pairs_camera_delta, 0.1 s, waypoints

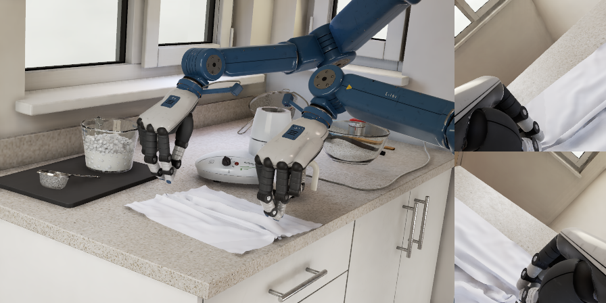R -138 50 1684, -7 97 25, -64 15 -76, 0, tips 22 61 176, 34 73 178, 9 72 177, -14 59 84, -31 58 76. L 98 119 1488, -7 97 25, 71 -13 70, 0, tips 20 -57 177, 33 -69 178, 9 -73 178, -14 -57 93, -30 -56 84. Camera 532, 8 -97 -24

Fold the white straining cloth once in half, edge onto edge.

R: position x=+0 y=+0 z=+1 rotation rx=+0.1 ry=-0.5 rz=+0.0 grip=+1 thumb thumb_x=+0 thumb_y=+7 thumb_z=-2 index index_x=-1 index_y=-3 index_z=-1 middle middle_x=+0 middle_y=-2 middle_z=-1 ring ring_x=-1 ring_y=+0 ring_z=-1 little little_x=+0 little_y=+0 little_z=+0 | L: position x=+0 y=+1 z=+0 rotation rx=-0.1 ry=-0.1 rz=+0.2 thumb thumb_x=+2 thumb_y=-4 thumb_z=-1 index index_x=+1 index_y=-4 index_z=+0 middle middle_x=+0 middle_y=+0 middle_z=-1 ring ring_x=+0 ring_y=+0 ring_z=+0 little little_x=+1 little_y=+0 little_z=+0
